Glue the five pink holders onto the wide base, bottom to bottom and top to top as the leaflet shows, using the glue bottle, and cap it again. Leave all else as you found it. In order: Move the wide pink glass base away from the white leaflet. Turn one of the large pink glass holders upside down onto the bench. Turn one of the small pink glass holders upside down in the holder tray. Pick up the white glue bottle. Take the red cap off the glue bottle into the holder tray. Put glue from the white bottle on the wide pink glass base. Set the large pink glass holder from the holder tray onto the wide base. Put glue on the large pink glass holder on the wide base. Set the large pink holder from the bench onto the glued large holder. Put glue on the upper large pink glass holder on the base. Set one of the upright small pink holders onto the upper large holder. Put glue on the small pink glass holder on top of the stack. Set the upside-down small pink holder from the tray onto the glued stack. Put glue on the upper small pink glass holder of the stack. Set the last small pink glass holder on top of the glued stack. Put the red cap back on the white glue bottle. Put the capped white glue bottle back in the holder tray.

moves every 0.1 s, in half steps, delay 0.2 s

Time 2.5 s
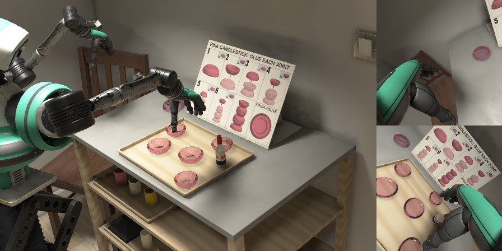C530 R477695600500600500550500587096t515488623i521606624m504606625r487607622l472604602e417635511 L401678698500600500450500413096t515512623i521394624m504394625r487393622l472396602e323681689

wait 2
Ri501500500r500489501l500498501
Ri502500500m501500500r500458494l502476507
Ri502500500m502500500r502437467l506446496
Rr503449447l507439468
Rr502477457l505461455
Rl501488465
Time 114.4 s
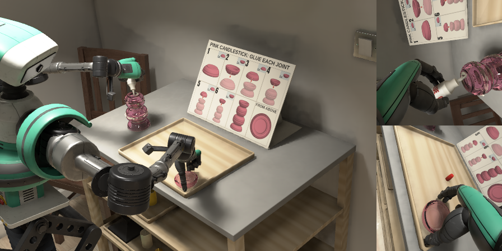C530 R474736580500600500505500600085t514498625i524598625m506597626r490540566l478539560e450668478 L425695687483559579402500479026t515476624i524435625m506436626r490457556l478458551e336678685

Rt503494499 L487498521
L496498525
L505500525
L513500520
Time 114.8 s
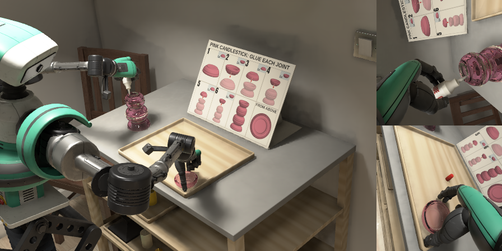C530 R474736580500600500505500600086t514497624i524598625m506597626r490540566l478539560e450668478 L422695691483559579402500479026t515476624i524435625m506436626r490457556l478458551e332677685

L519496514
L518484508e516488500
Rt503496499 L510476506
L504480503
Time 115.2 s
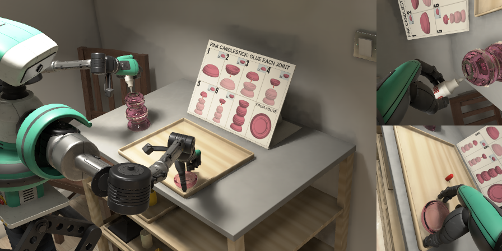C530 R474736580500600500505500600087t515496624i524598625m506597626r490540566l478539560e450668478 L425695695483559579402500479026t515476624i524435625m506436626r490457556l478458551e332677685

hold
hold
Rt499502501
Rt498507501i500496500m500498500 L498498501
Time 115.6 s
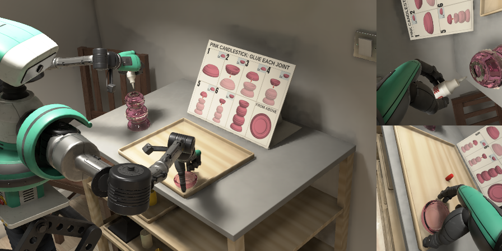C530 R474736580500600500505500600090t517493624i524598625m506597626r490540566l478539560e450668478 L426692696483559579402500479026t515476624i524435625m506436626r490457556l478458551e334675685

R500500500t498513501i500491500m500492500 L498486505499500498500
R500502500t499513500i500487500m500488500 L494476515494500497500
Rt499513500i500488500m500488500 L483482544478500494500
Rt499500500i500499500m500501500 L470496574465500490500
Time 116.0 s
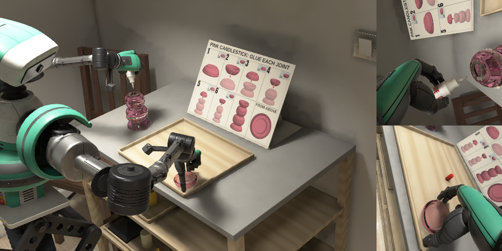C530 R474736580500600500505500600077t516500624i524592625m506593626r490540566l478539560e450668478 L426690697483560579402501479026t515476624i524435625m506436626r490457556l478458551e333675686

Rt500507501i500497501m500499500r500500499l501500499 L461504593456500488500
R500500500t501516500i499494500m500496499r500500497l501500497 L459506599454500484500
Rt501521500i499491500m500492499 L461506598454500484500e442492496
Rt501519500r500500497l501500497 L464504591457500485500
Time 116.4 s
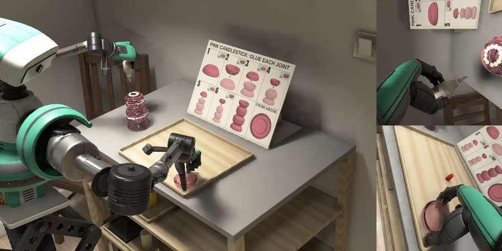C530 R474736580500600500505500600072t515502624i524589625m506589626r490540566l479539560e450668478 L421690709487576564402501479026t515476624i524435625m506436626r490457556l478458551e323675686

Rt501520499i499489500m500490499r500500497l501500498 L470502569466500489500
Rr500500497l500500498 L480504546477500492500
Rr500500497l500500498 L490500524
R502496499r500500497l500500498 Lt501481495i498510497m500510496
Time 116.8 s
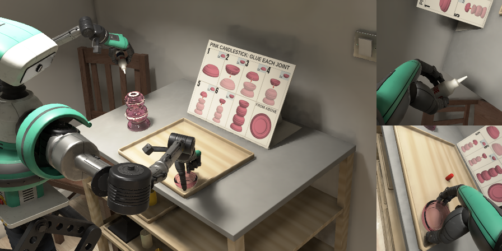C530 R474736580500600500505500600068t515505625i524588625m506588625r490540562l479539556e450668478 L413692727495593537403504478026t515476624i524435625m506436626r490457556l478458551e315674685

R502486499
R500470500r500501497l500501498 L499498498500500500500
R495444507
R492420518
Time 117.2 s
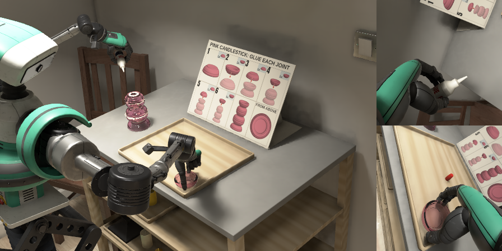C530 R474735580500600500505500600068t515505625i524588625m506588625r491540559l479540553e449667478 L413692729497594534403505478026t515476624i523435625m507436625r490457556l478458551e314674685

R486404533m500491499r499501499l500501499
R482398542
R478396547
R476396548r500501499l500501499
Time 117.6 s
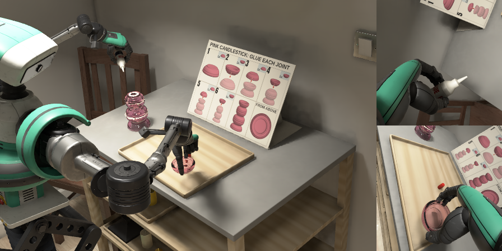C530 R472718585500600500505500600068t515505625i524588625m506588625r490541557l478541552e452667480 L413692729497594534403505478026t515476624i523435625m507436625r490457556l478458551e314674685

R475402553
R472408560e548488565
R468420570e549480578
R465432581e547476593
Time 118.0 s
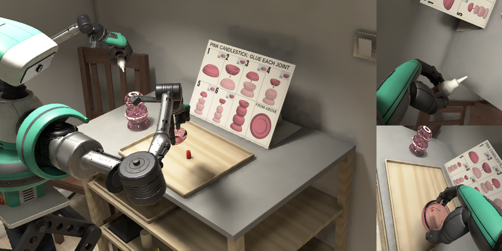C530 R467697595500600500505500600068t515505625i524588625m506588625r490542556l478542551e461666491 L413692729497594534403505478026t515476624i523435625m507436625r490457556l478458551e314674685

R460448591e543476602 L500500500
R454460597
R452474598
R450484599
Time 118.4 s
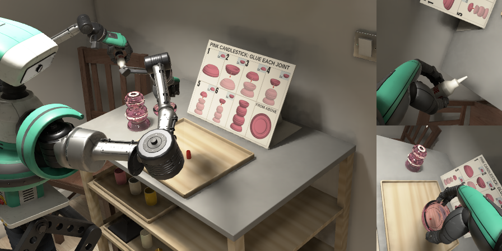C530 R459684613500600500505500600068t515505625i524588625m506588625r490542556l478542551e470661512 L413692729497594534403505478026t515476624i523435625m507436625r490457556l478458551e314674685

R451492601
R449496602
R451502601e490480604
R453504600
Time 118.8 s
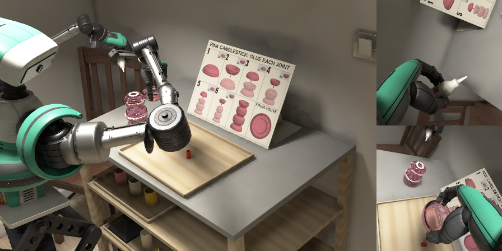C530 R451681631500600499505501600068t515505625i524588625m506588625r490542556l478542551e472658529 L413692729497594534403505478026t515476624i523435625m507436625r490457556l478458551e314674685

R455510599
R453516600
R455524599
R456534598e459504587
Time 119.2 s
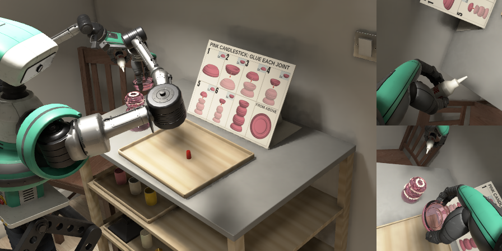C530 R441682652500600499505501600068t515505625i524588625m506588625r490542556l478542551e469655551 L413692729497594534403505478026t515476624i523435625m507436625r490457556l478458551e314674685

R458546592e455506583
R461550586
R469544568
R481532547
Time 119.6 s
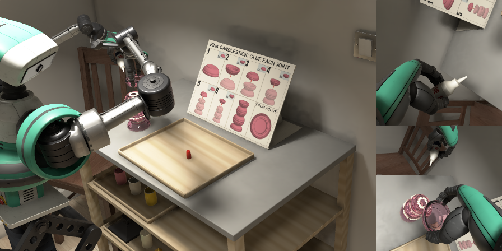C530 R430690675500600499505501600068t515505625i524588625m506588625r490542556l478542551e457657574 L413692729497594534403505478026t515476624i523435625m507436625r490457556l478458551e314674685

R493516525
hold
hold
hold
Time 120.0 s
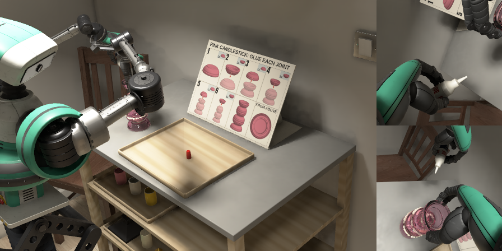C530 R426696684500600499505501600068t515505625i524588625m506588625r490542556l478542551e453659580 L413692729497594534403505478026t515476624i523435625m507436625r490457556l478458551e314674685

hold
hold
R500510500
R502522499
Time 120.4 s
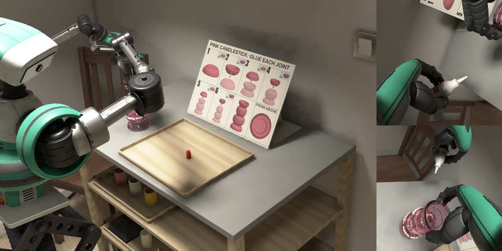C530 R426696684500600500505500600068t515505625i524588625m506588625r490542556l478542551e454659580 L413692729497594534403505478026t515476624i523435625m507436625r490457556l478458551e314674685

R502528499
R502528499
R499522498
R499512498
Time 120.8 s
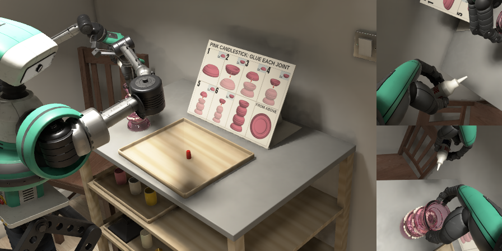C530 R427701684500600500505500600068t515505625i524588625m506588625r490542556l478542551e454661579 L413692729497594534403505478026t515476624i523435625m507436625r490457556l478458551e314674685

R500504500
R500504500
hold
hold
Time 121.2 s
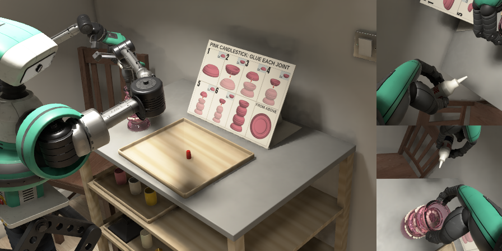C530 R427703684500600500505500600068t515505625i524587625m506588625r490542556l478542551e454662579 L413692729497594534403505478026t515476624i523435625m507436625r490457556l478458551e314674685

Rt501510500i499495500m500495500
Rt500501500i500501500m500500501
R500502500t500499500m500501500
Rt500499500i500502500m500502500 Lt502481495i499509497m499511495
Rt500498500i500502500m500502499
R501498497t500498500i500503500m500503500
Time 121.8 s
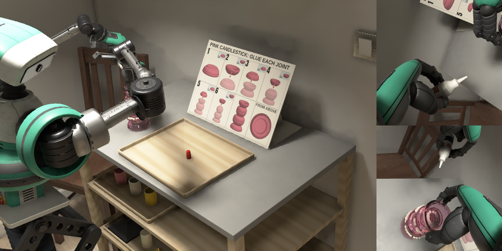C530 R427703684500600500505500600071t515503624i524589625m506589626r490542556l478542551e454663579 L413692729497594534403505478026t515476624i523435625m507436625r490457556l478458551e314674685

R501494497t500491500i500509500m500508500r500500503l500498503
R501488497t500491500i500510500m500510500r500499503l500499503
R500476500r500498507l501498506
R501462497r500500504l500499504
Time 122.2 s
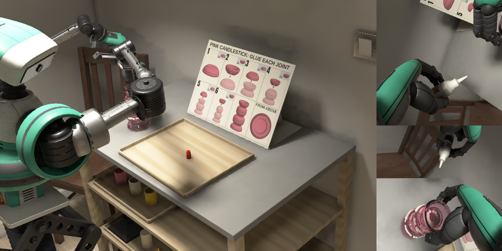C530 R427703684500600500505500600079t515500625i524593625m506593626r490542556l478542551e454663579 L413692729497594534403505478025t515476624i523436625m507436625r490457556l478458551e314674685

R510440485500504500500r500500504l500500503e504464491
R525422467500508500500r500500502l500500502
R545418445500512500500r500500502
R556430425500516500500r500500502
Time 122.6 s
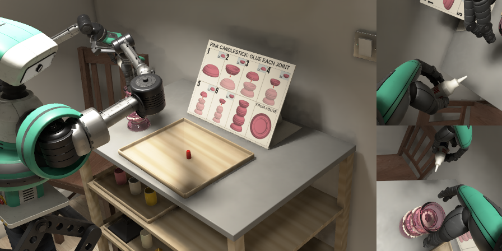C530 R428696682500600500506500600093t515493624i524601625m506601625r490541562l478540557e455659578 L413692729497594534403505478025t515476624i523436625m507436625r490457556l478458551e314674685

R565450411498520501500l501500501
R569470406498522501500r500499501e543488414
R571484403498522501500r500499501e539492407
R575494401498522501500l500499501e535500403
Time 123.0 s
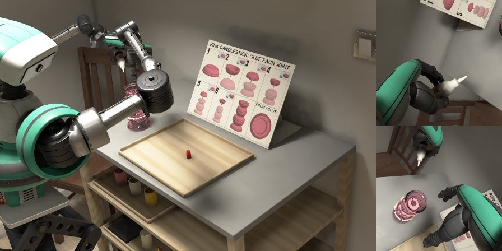C530 R438681668500600501517499598093t515493624i524601625m506601625r490541565l478540558e462653566 L413692729497594534403505478025t515476624i523436625m507436625r490457556l478458551e314674685

R576504402498522501500e528510404
R575518405498522501500e522518405
R568534409497520499500e515520404
R562556415497520499500
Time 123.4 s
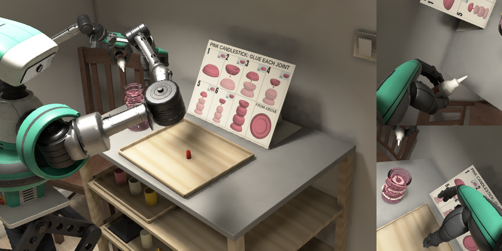C530 R454680648500600501533499594093t515493624i524601625m506601625r490540566l479539560e470653545 L413692729497594534403505478025t515476624i523436625m507436625r490457556l478458551e314674685

R553576427498516501500
R544592439498514501500
R536600454500510500500
R531606465500508500500
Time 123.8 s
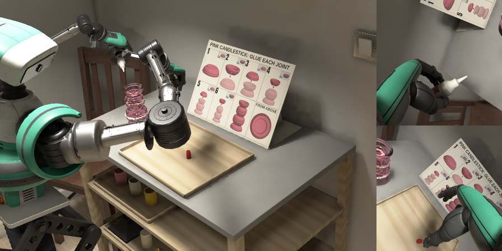C530 R468693629500600501547500588093t515493624i524601625m506601625r490540566l478539560e472661523 L413692729497594534403505478025t515476624i523436625m507436625r490457556l478458551e314674685

R526614469500508500500e494532464
R524612473499508498500
R520590478499506498500
R514566483500504500500
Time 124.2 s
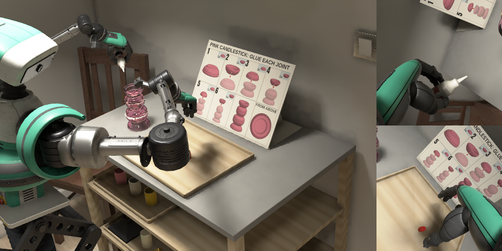C530 R473712622500600500552500586093t515493624i524601625m506601625r490540566l478539560e471667516 L413692729497594534403505478025t515476624i523436625m507436625r490457556l478458551e314674685

R509534491
Lt500481495i499508498m499510496
hold
hold
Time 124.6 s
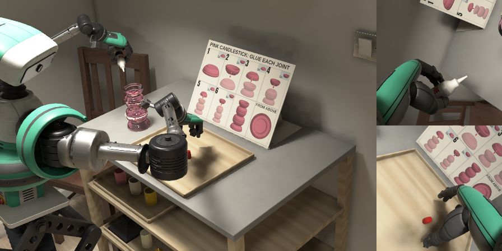C530 R477727619500600500554500584093t515493624i524601625m506601625r490540566l478539560e470672513 L413692729497594534403505478025t515476624i523436625m507436625r490457556l478458551e314674685

R498516497t500505500i500494500m500495500
R497532495t500511500i500489500m500489500
R499546494t500511500i500488500m500488500
R500546496t500510500i500489500m500488500
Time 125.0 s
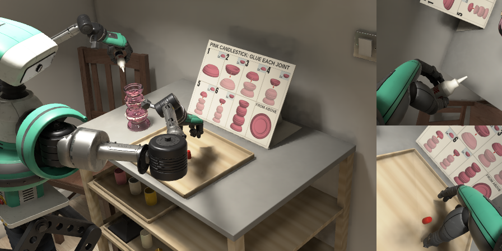C530 R477729618500600500554500584087t515496625i524597626m506598625r490540566l478539560e470673512 L413692729497594534403505478026t515476624i523435625m507436625r490457556l478458551e314674685

R499536498t499511500i500488500m500488500
R498518501t499511500i500488500m500488500
Rt500510500i500495500m500495500
Rt500502500i500496500m500495500
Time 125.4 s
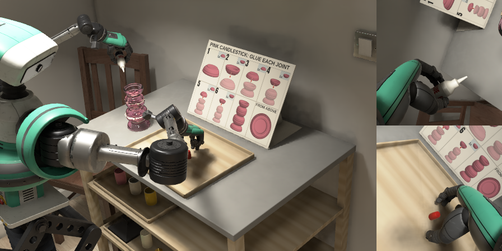C530 R476737618500600500554500584061t515508625i524583626m506584625r490540566l478539560e470675513 L413692729497594534403505478026t515476624i523435625m507436625r490457556l478458551e314674685

Rt500502500
Rm500499500
Ri500497500m500498500 Lt501478494i499510497m499511495
R499500498t500505500i500494500m500495500 Lt501477493
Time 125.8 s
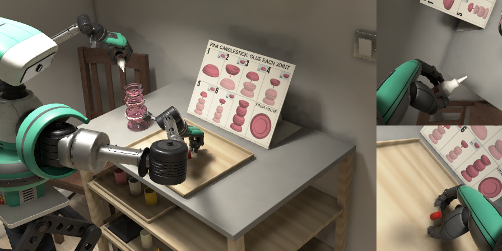C530 R476738618500600500554500584045t515516625i524576626m506576625r490540566l478539560e470675513 L413692729497594534403505478026t515476624i523435625m507436625r490457556l478458551e314674685

Rt500505500 Lt501476493m499512494
Rt500506500i500494500m500495500
R500500500t500506500i500494500m500495500 Li499511497m499512495
Rt500506500i500494500m500495500 Lt502477493
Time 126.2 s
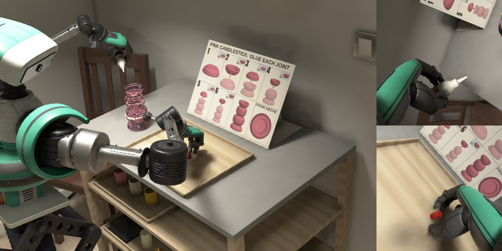C530 R476738618500600500554500584035t515520625i524570626m506571625r490540566l478539560e470675513 L413692729497594534403505478025t514476624i524435625m506436625r490457556l478458551e314674685

Rt500506500i500494500m500495500
Rt500506500i500494500m500495500
Rt500506500i500494500m500495500
Rt500506500i500494500m500495500
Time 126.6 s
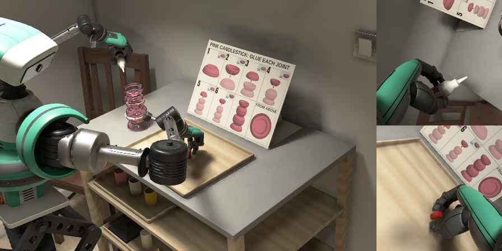C530 R476738618500600500554500584022t515527625i524563626m506565625r490540566l478539560e470675513 L413692729497594534403505478025t514476624i524436625m506436625r490457556l478458551e314674685

Rt500506500i500494500m500495500
Rt500506500i500494500m500495500
Rt500501499i499498499m500495499
Ri499499499m500494500
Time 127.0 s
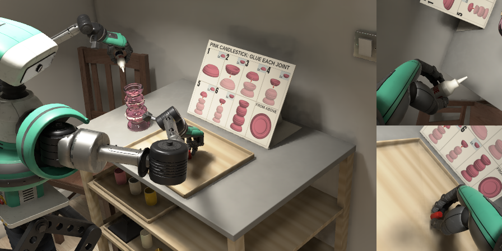C530 R476738618500600500554500584010t515533625i524557626m506559626r490540566l478539560e470675513 L413692729497594534403505478025t514476624i524436625m506436625r490457556l478458551e314674685

Rt501510497i499494498m500498499
Rt502520494i498490497m500496497r500500498l501501498
Rt502522493i498489497m500495496r500500497
Rt502519494i497489496m500492496l501500497
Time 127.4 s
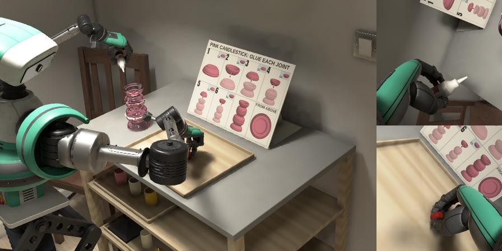C530 R476738618500600500554500584007t515534625i524555626m506556626r490540566l478539560e470675513 L413692729497594534403505478025t514476624i524436625m506436625r490457556l478458551e314674685

Rt503517494r500500497l500500497 L503498496
Rr500500497 L514498483493498495500
R502496499r500500497l500500498 L529496465482498489500
R502486499r500500497l501501498 L546496442471496482500
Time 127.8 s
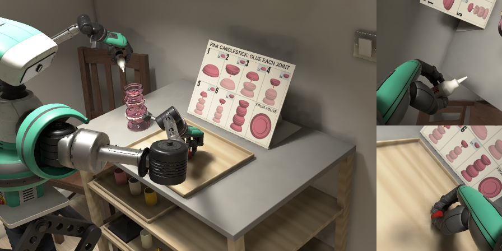C530 R476738618500600500554500584006t514536624i524555626m507557625r490540562l479539556e470675513 L413692728497594534403505477025t514476624i524436625m506436625r490457556l478458551e314674685

R501470502 L561496425461492476500
R500446504500502500500t504518494r500501497l500501498e503478505 L568496416455490473500
R503422510e504470507 L568494413453492469500
R508404514500506500500e505468513 L567496414452492467500
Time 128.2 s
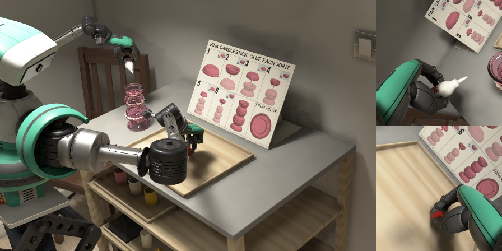C530 R477732618500600500555500584006t514536624i524555626m507557625r490540559l479541553e470673513 L426692712512599508406514470025t514476624i524436625m506436625r490457556l478458551e320677686

R514396517500506500500r499501499l500501498e506468519 L567496414449490467500e514524497
R515394519500508500500e506470522 L566498413447490468500
R513392520500508500500e505466525 L566498413446490466500
R513392520498508501500r500502499e504462532 L567500412448490465500
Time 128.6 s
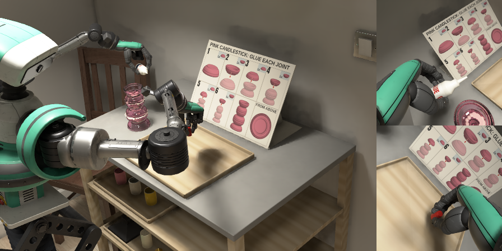C530 R479711622500600501558499581006t514536625i524555626m507557625r490541557l478542551e471667516 L441691693535590474412522457025t514476624i524436625m506436625r490457556l478458551e323682685

R514392522498506501500 L568502413448490465500
R515392523500506500500 L568502413446490466500
R516394521500508500500 L566506413446490466500
R515394519500508500500 L565504411446490466500
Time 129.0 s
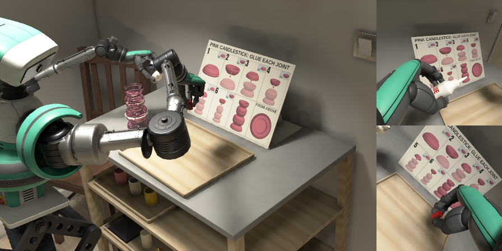C530 R482689626500600500562500578006t514536625i524555626m507557625r490543556l478542551e472659523 L456690674557564448422522442025t514476624i524436625m506436625r490457556l478458551e329692682

R514398517499508498500e496454541 L565504408448490465500
R512412516499508498500e491456537 L568504404449490467500
R509432516502506499500 L569506402451490470500
R506472510502504499500 L571504405454490471500
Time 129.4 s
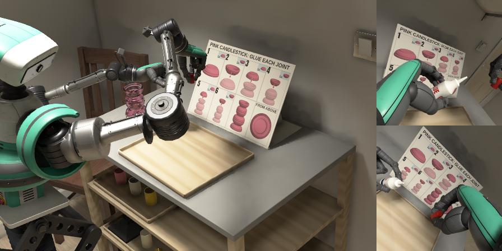C530 R485670630500600500566500575006t514536625i524555626m507557625r490543556l478542551e471653530 L469690657570530436430517431025t514476624i524436625m506436625r490457556l478458551e335704676

R504508503 L570510408458490473500
Rt505518494m499491496 L557506426465490478500
R502504499 L541506450476492486500
L519502476489496492500t503477493i498512496
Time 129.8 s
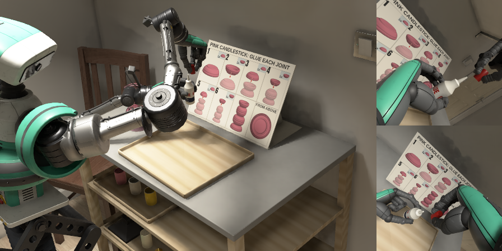C530 R486666631500600500568500573006t514536625i524555626m507557625r490543556l478542551e470649534 L483689637577494436436507423025t514476624i524436625m506436625r490457556l478458551e350723652

hold
L500500500
hold
hold
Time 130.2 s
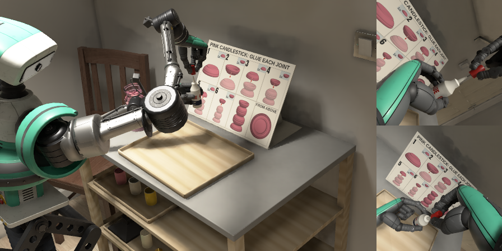C530 R486666631500600500568499573006t516535625i524555626m506556625r490543556l478542551e470649534 L487689633578486439439504421025t515476624i524436625m506436625r490457556l478458551e356728639

hold
R499500498
R500500500t502518494m499493496
hold
hold
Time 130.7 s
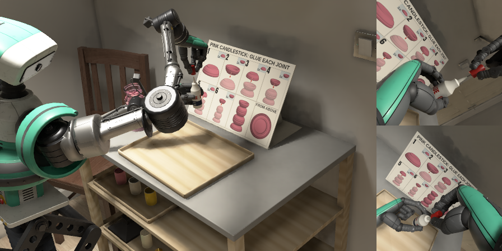C530 R486666631500600500568499573006t516535625i524555626m506556625r490543556l478542551e470649533 L487689633578486439439504421025t515476624i524436625m506436625r490457556l478458551e356728638

hold
L497496495492500507500t504467488i497517494m500516493
L494494490488500511500t505463486i497519494m499518492e506514478
L495490491491500508500t505462485i497519493
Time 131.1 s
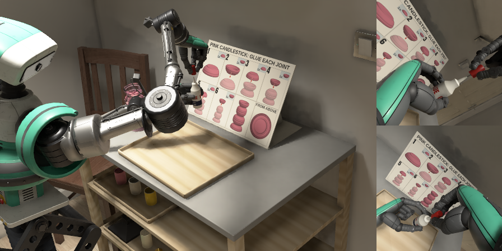C530 R486666631500600500568499573005t515536625i524555626m505556625r490543556l478542551e470649534 L487689633578486439439503421025t515476624i524436625m506436625r490457556l478458551e356728637

L499488498m499518491
L500480500
L498478501
R499500498 L498476501
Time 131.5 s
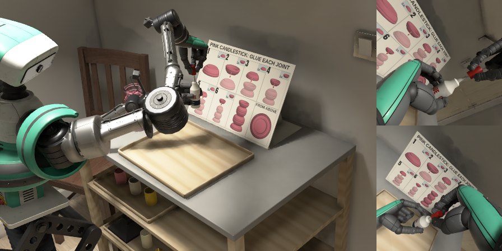C530 R486666631500600501568499573005t515536625i524555626m505556625r490543556l478542551e470650534 L486688631578486440439496421024t515476624i522436625m505437625r490457556l478458551e357730635

L500476500e507492512
L500478500e504490516
L500480500e504492516
L500482500e505494509
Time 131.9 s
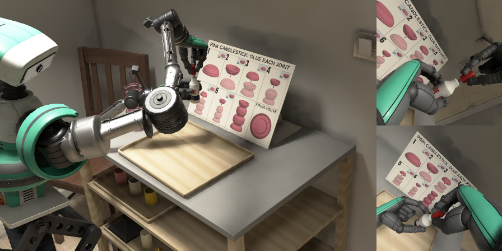C530 R486666631500600500568499573005t515536625i524555626m505556625r490543556l478542551e470650534 L486683631578486439439496421024t515476624i522436625m507437624r490457556l478458551e359728637

L499482498e506496503
Rt503519493i497488495m501492497 L499480498
Rt503522492i497487494m500492496 L499480498
Rt503524491i496486494m500491496
